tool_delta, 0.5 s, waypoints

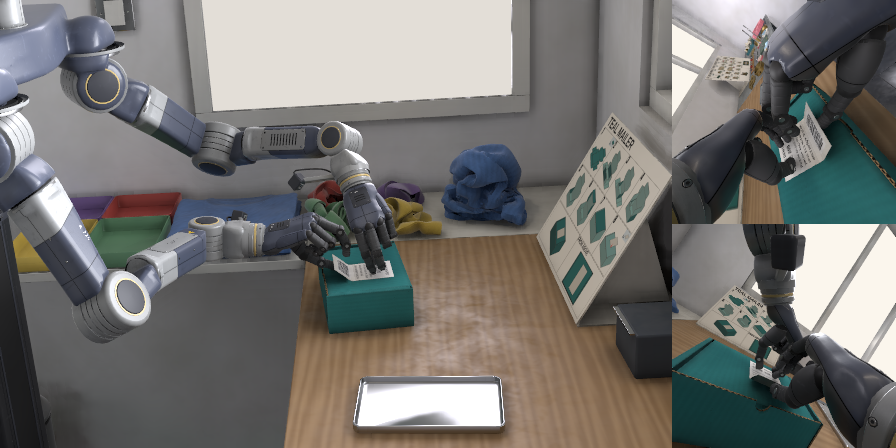R -40 703 1749, 75 66 3, 66 -74 -6, 23, tips 17 26 125, 23 63 125, 6 63 125, -10 40 66, -21 39 60. L 26 722 1756, 26 96 -4, -10 7 99, 24, tips 15 -29 123, 24 -68 125, 6 -68 124, -10 -41 63, -22 -39 57. Base. Camera 810, -2 34 94, 100 6 0

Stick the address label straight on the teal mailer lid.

R497500477506499500487t497503499i500500500m500500500r500500500l500500500 L501501507500500500504t500503501i500500500m500500500r500500498l500499499
